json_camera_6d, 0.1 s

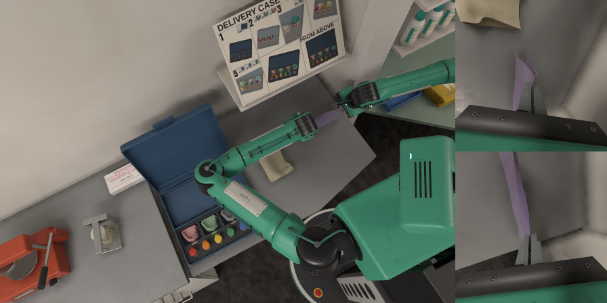R 453 -179 1344, -15 10 98, -45 -89 2, 2. L 287 -96 1336, 10 -3 99, -45 -89 2, 2. Base. Camera 1365, -14 -37 -92
{"right": {"position": [0.453, -0.179, 1.344], "rotation": [-0.880, 0.439, -0.180, -0.450, -0.893, 0.023], "gripper": 0.002}, "left": {"position": [0.287, -0.096, 1.336], "rotation": [-0.889, 0.447, 0.098, -0.447, -0.894, 0.021], "gripper": 0.002}, "base": [0.000, 0.000, 0.000]}

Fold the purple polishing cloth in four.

{"right": {"position": [0.453, -0.179, 1.344], "rotation": [-0.880, 0.439, -0.180, -0.450, -0.893, 0.022], "gripper": 0.001}, "left": {"position": [0.287, -0.096, 1.336], "rotation": [-0.889, 0.447, 0.098, -0.447, -0.894, 0.021], "gripper": 0.002}, "base": [0.000, 0.000, 0.000]}
